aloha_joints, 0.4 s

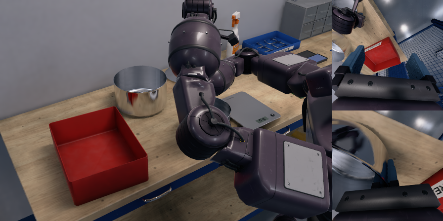R joints 67 64 -54 119 -98 92 -98, 539 -204 92, 0 3 -100, 26 96 3, 5. L joints 117 36 -53 86 -70 115 -96, 533 -31 446, 0 0 -100, 0 100 0, 94. Torso joints 215. Camera 425 855 930, 17 -80 -58, -98 -21 -1
[2.047, 0.627, -0.925, 1.504, -1.221, 2.009, -1.672, 1.00, 1.170, 1.124, -0.936, 2.079, -1.702, 1.610, -1.709, 0.06, 0.215]

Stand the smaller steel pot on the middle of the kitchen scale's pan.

[2.044, 0.628, -0.925, 1.507, -1.221, 2.007, -1.671, 1.00, 1.245, 1.135, -0.904, 2.084, -1.622, 1.693, -1.690, 0.00, 0.215]
